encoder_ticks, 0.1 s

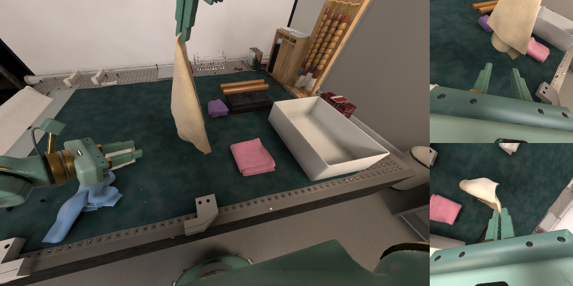R joints 145 18 -109 75 -77 91 67, 553 -36 1210, 25 28 -93, 60 71 38, 3. L joints 75 76 -77 137 72 -26 20, 457 146 981, 51 -74 -44, -83 -56 0, 36. Torso joints 259. Base. Camera 175 -17 1289, 63 -15 -76, -22 -97 0
3702,2247,810,2903,1166,3078,2812,3,2900,2908,1177,3603,2864,1747,2273,36,259,0,0,2048

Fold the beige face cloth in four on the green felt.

3694,2248,816,2891,1167,3091,2716,0,2900,2908,1177,3603,2864,1748,2272,36,259,0,0,2048
